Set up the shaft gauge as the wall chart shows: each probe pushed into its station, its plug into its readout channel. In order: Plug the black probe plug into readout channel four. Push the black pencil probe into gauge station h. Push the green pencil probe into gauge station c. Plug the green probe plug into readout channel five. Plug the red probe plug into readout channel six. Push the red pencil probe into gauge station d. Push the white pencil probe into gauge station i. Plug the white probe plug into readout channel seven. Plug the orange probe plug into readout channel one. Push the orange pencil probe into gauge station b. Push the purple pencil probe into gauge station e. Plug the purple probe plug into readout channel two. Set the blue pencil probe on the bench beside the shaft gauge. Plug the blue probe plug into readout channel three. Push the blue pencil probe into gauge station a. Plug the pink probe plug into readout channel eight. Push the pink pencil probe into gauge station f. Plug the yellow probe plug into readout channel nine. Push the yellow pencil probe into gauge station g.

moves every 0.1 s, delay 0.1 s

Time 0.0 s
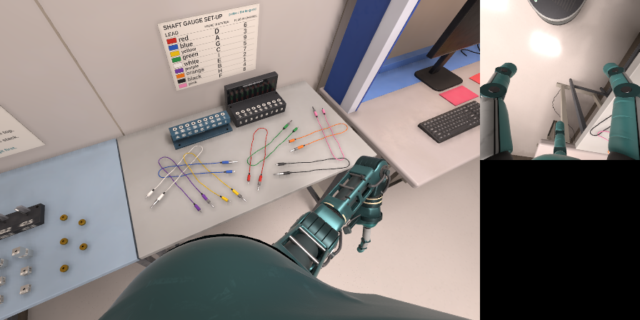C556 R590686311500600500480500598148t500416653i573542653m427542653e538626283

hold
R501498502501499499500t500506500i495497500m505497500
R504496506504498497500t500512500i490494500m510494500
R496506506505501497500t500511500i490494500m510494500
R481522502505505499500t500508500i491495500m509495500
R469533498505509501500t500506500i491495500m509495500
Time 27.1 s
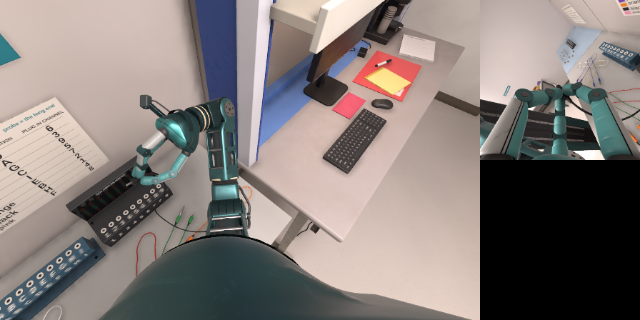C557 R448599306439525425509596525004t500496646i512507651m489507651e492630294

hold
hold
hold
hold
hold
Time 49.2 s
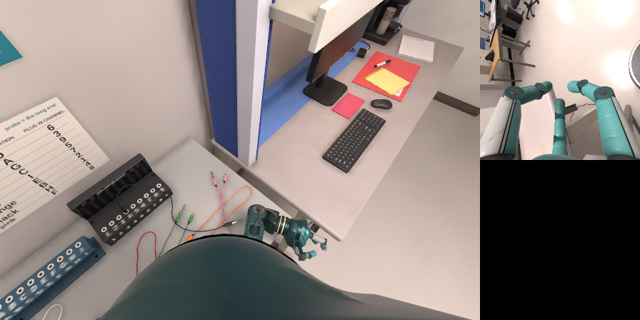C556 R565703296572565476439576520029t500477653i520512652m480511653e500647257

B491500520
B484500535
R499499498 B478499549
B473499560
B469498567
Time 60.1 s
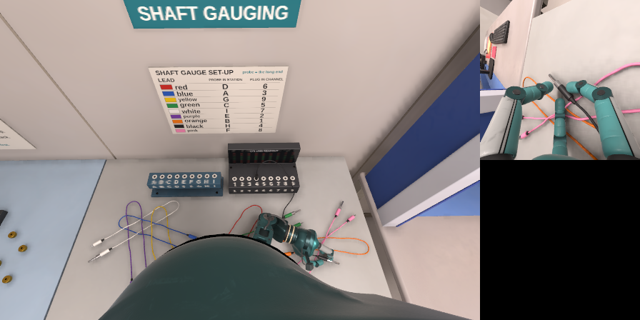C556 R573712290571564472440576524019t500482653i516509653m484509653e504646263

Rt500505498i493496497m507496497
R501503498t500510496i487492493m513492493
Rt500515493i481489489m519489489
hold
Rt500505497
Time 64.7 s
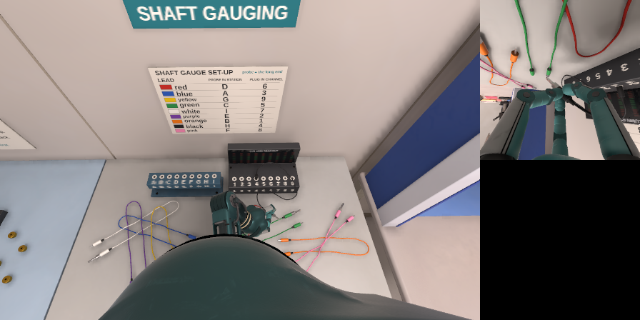C556 R521695323556568547481456588004t500496647i512507652m488507652e496648247

R462494514517513509500
R458492512516513509500
R456491511515514509500
R453489512514514510500
R452487512513515511500
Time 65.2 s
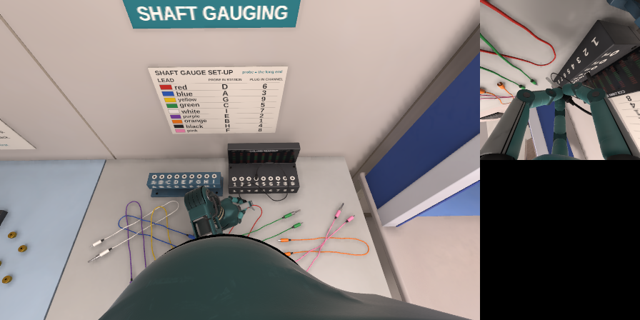C556 R498691330559562551511431571004t500496647i512507652m488507652e492648254

R454486514511515511500
R456485518510516512500
R460483523509516513500
R465482528508516513500
R471480533507516513500
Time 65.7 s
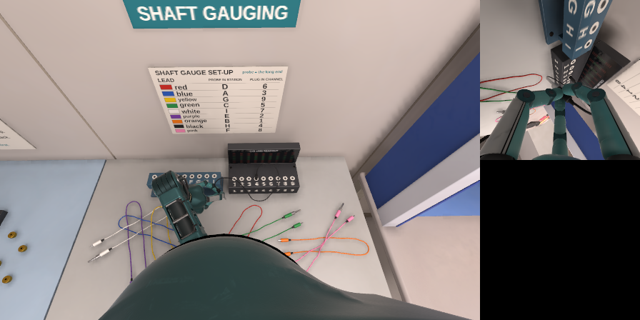C556 R475683340560565546545425549004t500496647i512507652m488507652e481643269

R476479536506516514500
R483481536505515513500
R488485533504513511500
R492495525503509508500
R495505517502506506500
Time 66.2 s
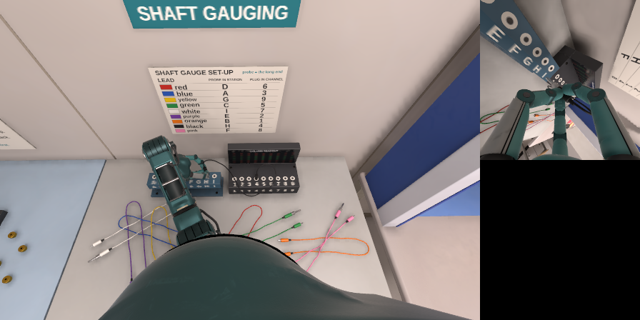C557 R464674356557574537570433527004t500496647i512507652m488507652e475635283

R498509508
R500509502
hold
hold
R500500500
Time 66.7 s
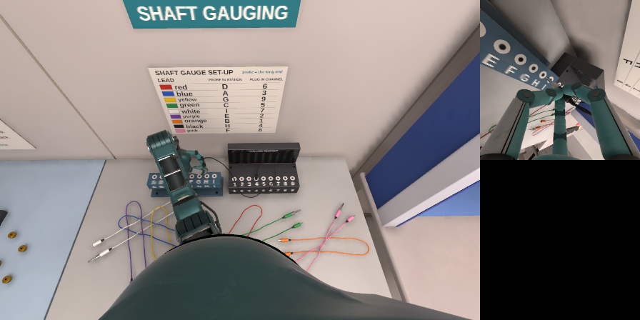C556 R463677361555576535574437522004t500496647i512507652m488507652e474633287

hold
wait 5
R500503500
R499506500499500500500
R499506499
R500504500
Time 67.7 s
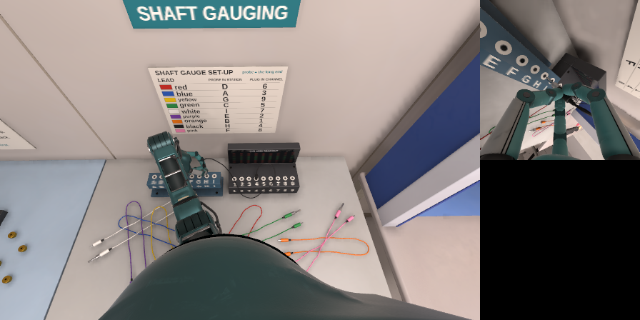C557 R463679361555576534574437523004t500496647i512507652m488507652e474633287

R500504500
R500505500
R500505500
R500505500
R500506500
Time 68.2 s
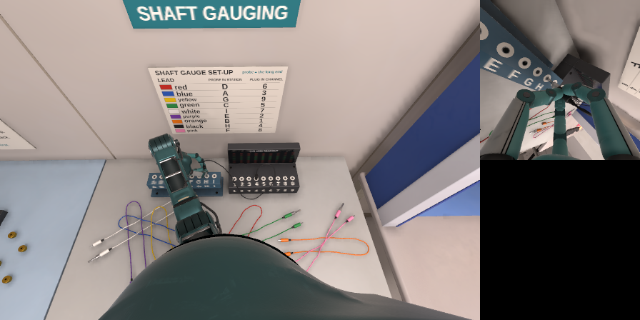C556 R463682361555576534574437523004t500496647i512507652m488507652e474633287

R500506500
R500504500
hold
hold
R500501500t500502499i487492493m514492492
R500500500499500501500t500501500i495497498m505497498
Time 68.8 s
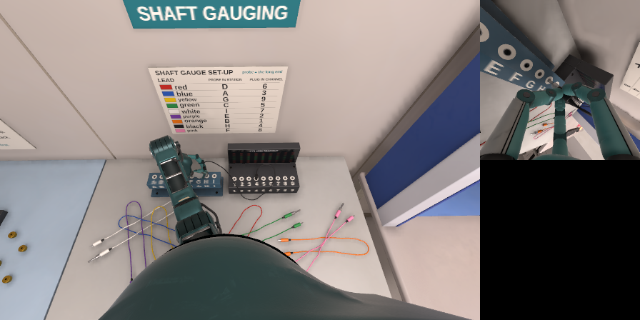C556 R463684361555576535574437522004t500497647i512507652m488507652e474633287

R501498500496500504500t500499500i501500500m499500500
R502496501493500507500t500498500
R503496502492500508500t500498500i501501499m499501499
R503496502492499509500t500497500i502501499m499501499
R504495502492499509500t500493502i504502500m496502500
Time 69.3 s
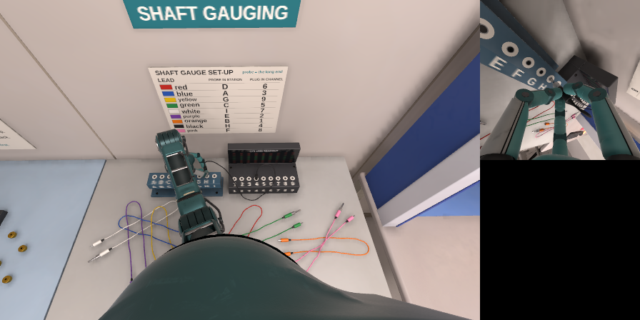C557 R463682361546585527580447529009t500494647i514508652m486508652e477631291

R504495502492499509500t500490503i504502500m496502500
R505496502492499509500t500490504i503502501
R505496502492500508500t500492503
R504497502495500505500
Rt500497501
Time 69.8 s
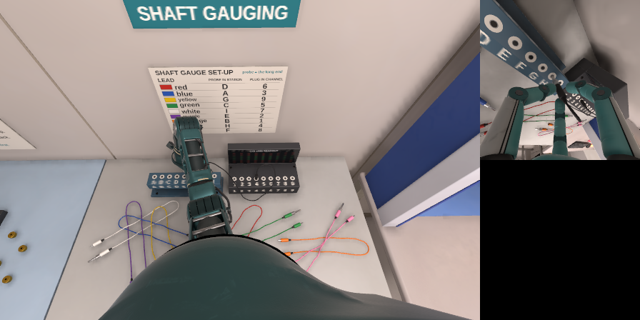C556 R465680362532594514587465536023t500482652i518510652m482510652e481627297

hold
hold
hold
hold
hold
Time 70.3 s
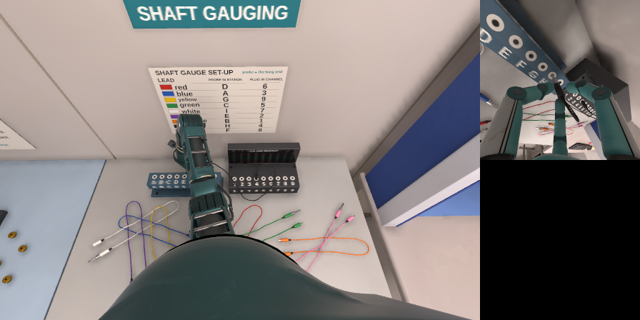C556 R465680362531594514587466536025t500480652i518510652m482510652e481627297

Rt500505500i496498500m503498500
hold
Rt500505500i496497500m503498500
Rt500505500i496497500m504498500
Rt500505500i496497500
Rt500505500i495497500m504498500
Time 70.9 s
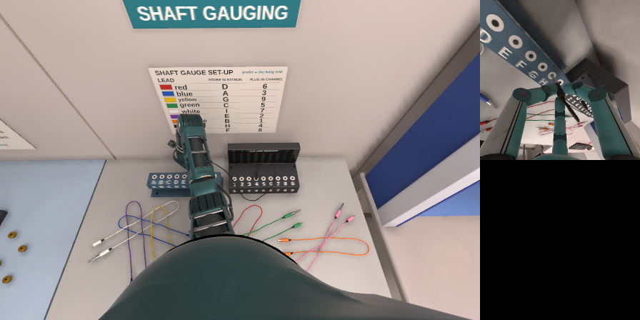C556 R465680362531594514587466536012t500487653i512507653m486508652e481627297

Rt500501500i499499500m501500500
Rt500511493i485491490m514492491
Rt500522485i472484477m528484479
Rt500529479i465480467m535480469
Rt500527481i466480469
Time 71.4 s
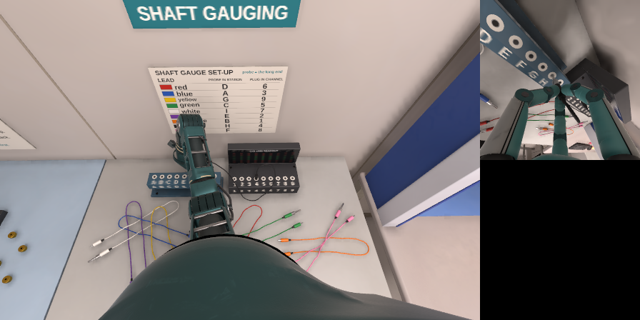C557 R465680362531594514587466536006t500491651i510506651m488507651e481627297

hold
hold
R499500500
R498501500
R498503500
R499506500
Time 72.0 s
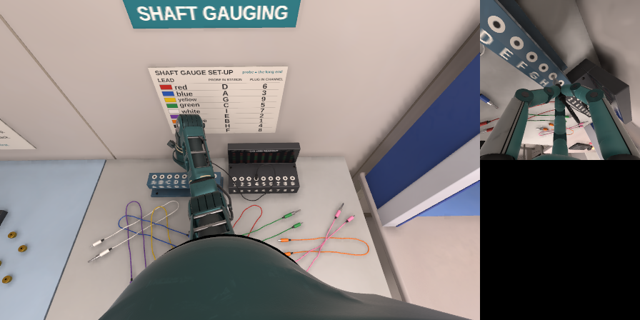C556 R465681362531594514587466536006t500491650i510506651m488507651e481627297

R500509500
R500511499
R500512500
R500512500499500500500
R501514499t500525483i466481469
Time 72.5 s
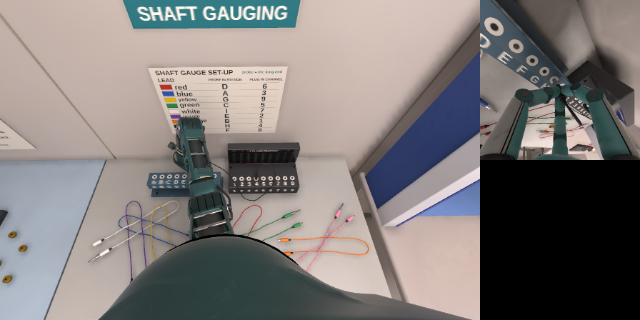C556 R464684363531594514587466536005t500491650i510506651m488507651e480627298

R501516499
R501515500
R501514499
R501514499t500526482i467481470m534480471
hold
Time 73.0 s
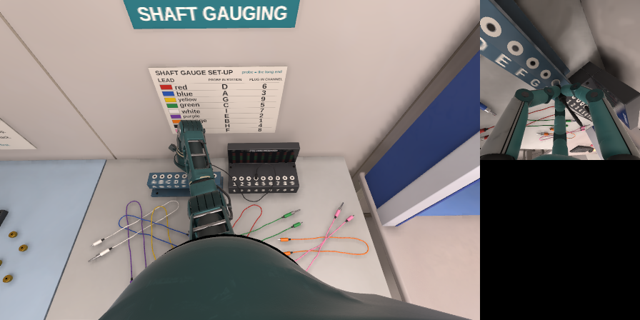C556 R464687364531594515587466536005t500492650i510506651m488507651e480627299

hold
R501510499
R501506499
R501504499
R501501500
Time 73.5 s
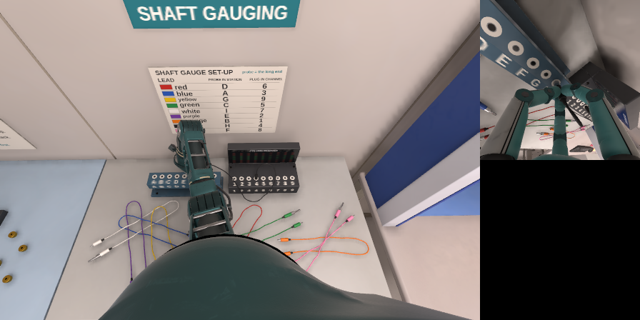C556 R464687362531594514587466536005t500492650i510506651m488507651e480627298

R501500499
R501499499
R501498500
R501498500
hold
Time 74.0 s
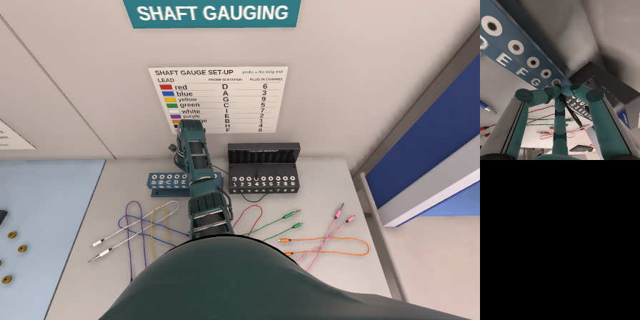C557 R464686361531594513587466537005t500492650i510506651m488507651e481627297

hold
R500499500t500514492i481489487m519489488
R499499500t500501500i499500500m501500500
Rt500499500i501500500m499500500
Rt500499499i501500499
Rt500499499i501500499m499500499
Rt500498499i501501499m499501499
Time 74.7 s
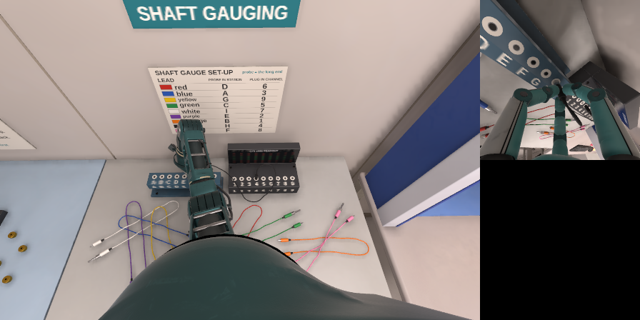C557 R464686362531594513587466537011t500489650i512507651m485508652e480627297

R500499500t500492501i505503500m496502500
R499496499t500492502i505503501m495503501
R498489499t500494502m497502501
R497484498t500497501m500500501
R496480498
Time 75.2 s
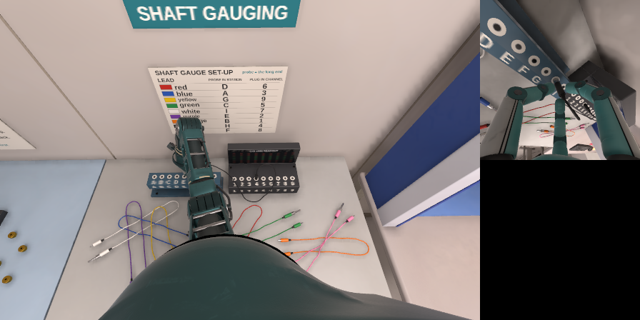C556 R464683362531594513587466537024t500481652i517510652m481511652e480627297

R496480498
R497485499
R498491500
hold
hold
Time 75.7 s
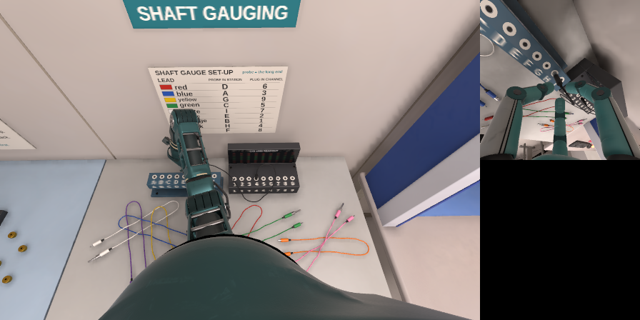C556 R462675361531594514587466537024t500480652i517510652m482510653e479627298

hold
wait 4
R501490503502498499500t500497500i503502500m498501499
R504481507505494497500
R507481512508489495500m498501500
R509485516510485493500
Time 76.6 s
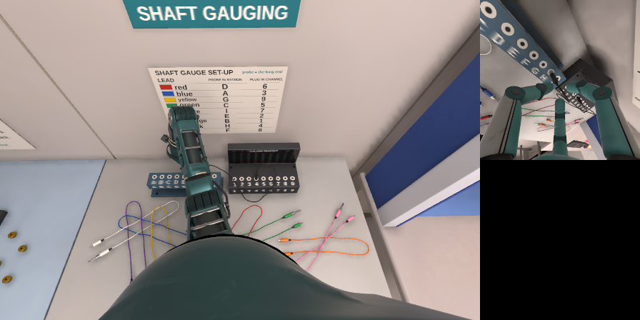C557 R463670363533592520583462540028t500477652i520511652m481511652e479626298

R510487518512482491500
R511488517512481490500
R512490514511480489500
R513493511510479488500
R515498506507479487500
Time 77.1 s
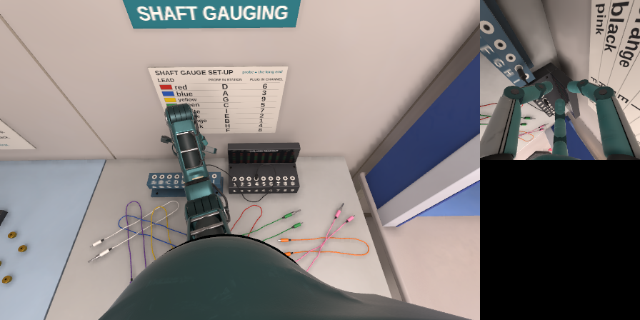C557 R469663373535579551557439555029t500477652i520512652m480511652e480630294

R517502501505480485500
R520508494503480484500
R522514487500480484500
R525519481497481484500
R525523477494482484500
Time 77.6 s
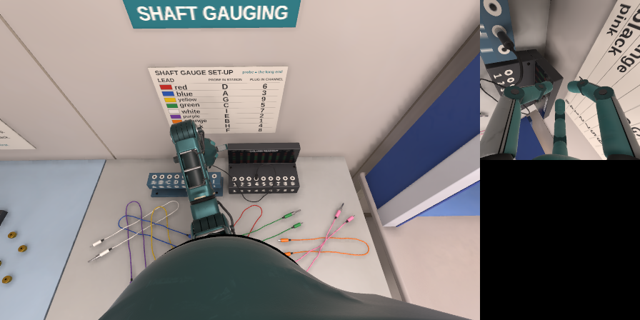C557 R480667371531567568515426566029t500477652i520512652m480511652e484638282

R524524474492482483500
R523523473491482483500
R520520474490483484500
R517518475489484484500
R516515476488484484500
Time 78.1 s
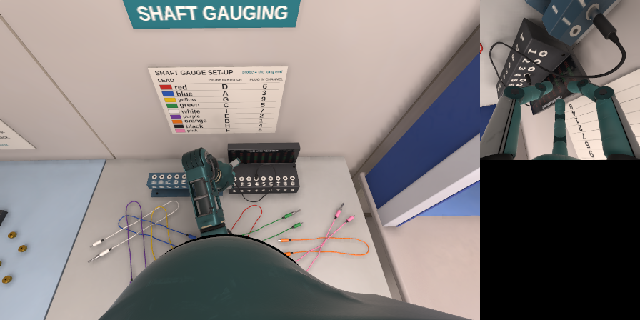C556 R492679357529568567469440574029t500477652i520512652m480511652e489644268

R515514478488484484500
R514513479488485484500
R513512480487485484500
R513511481486485484500
R514511481486485484500
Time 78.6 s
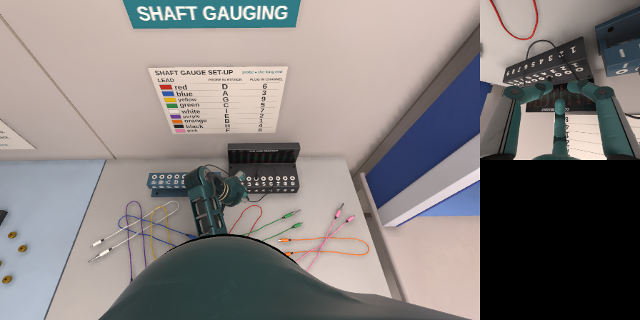C556 R500686345531574559434472570029t500477652i520512652m480511652e491647260

R515511481486486484500
R516511482486486484500
R517509484486486484500
R519509485486486484500
R521508487486487484500
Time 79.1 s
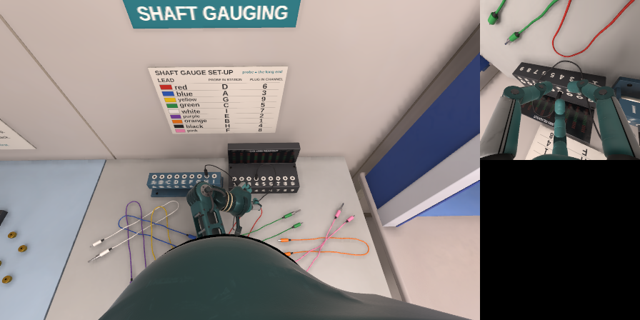C556 R509692335539578548414512550029t500477652i520512652m480511652e493648253

R522507490486487483500
R522505492487487483500
R522505493487487483500
R522504494486487483500
R522504494486487483500
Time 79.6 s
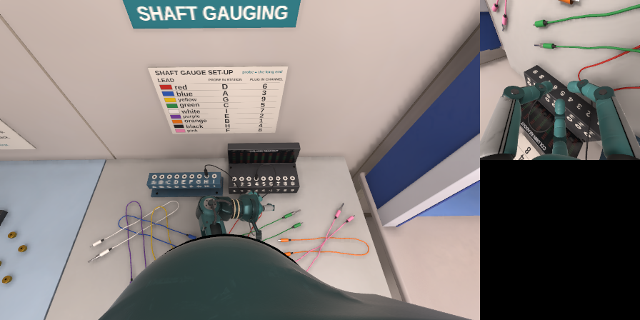C556 R522695330553575539415549520029t500477652i520512652m480511652e495648248

R521504495485488483500
R519504496485488483500
R516505496487489485500
R513507496488491488500
R509509497490493491500
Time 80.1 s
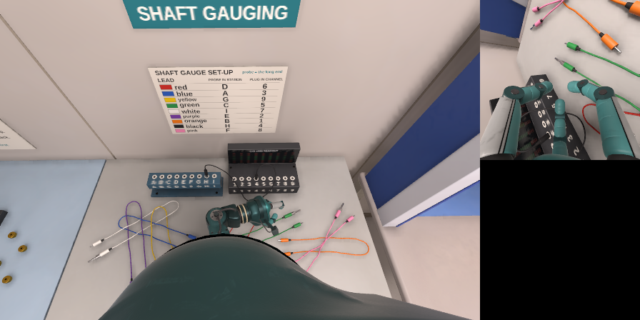C557 R533697327566567533433573486029t500477652i520512652m480511652e496648245

R506510498493495493500
R504511499496497496500
R502510500
R500506500
R500502500500500500500
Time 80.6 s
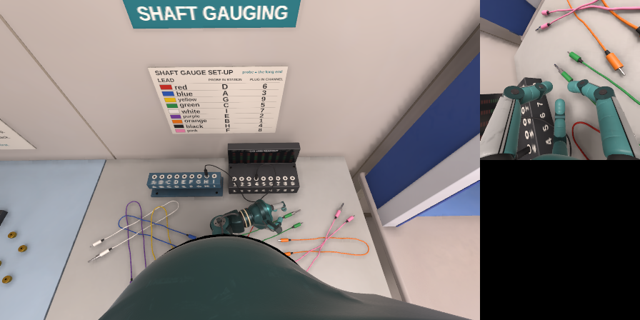C557 R535703326570564531441576474029t500477652i520512652m480511652e496648247

hold
hold
hold
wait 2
R509506501
R518512503
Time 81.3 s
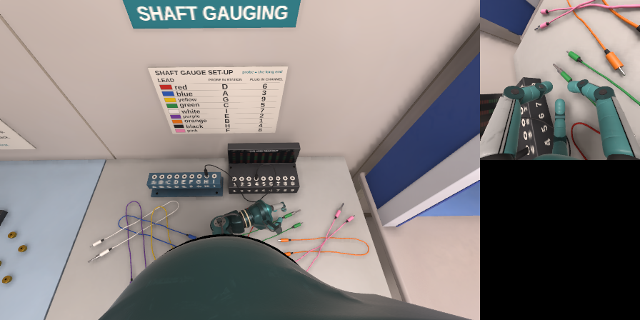C556 R537704326570564531441577474029t500477652i520512652m480511652e496648247

R522514504500499499500
R521513504
R515513503
R508512502
R503510501
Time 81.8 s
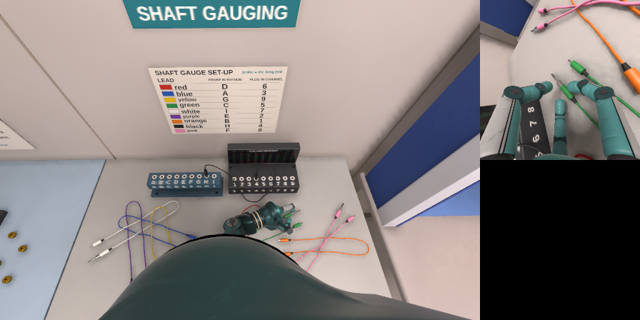C557 R545710328570564531442577474029t500477652i520512652m480511652e496648252

R500508500
R500505500
hold
Rm498501501
Ri502501502
Rm497502501
hold
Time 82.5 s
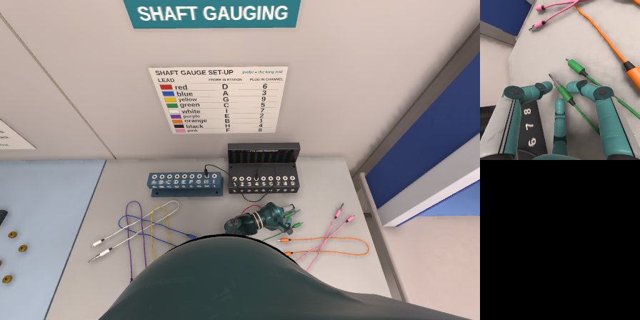C556 R546712329571563532442577474027t500477652i518511652m481511652e496648255

hold
Rt500505501i497498501m503498501
Rt500510501i492495501m508495501
Rt500511500i492495500m509495500
Rt500505498i495497498m505497498
Rt500506496i490494494m509495494
Rt500509494i484491490m515491490
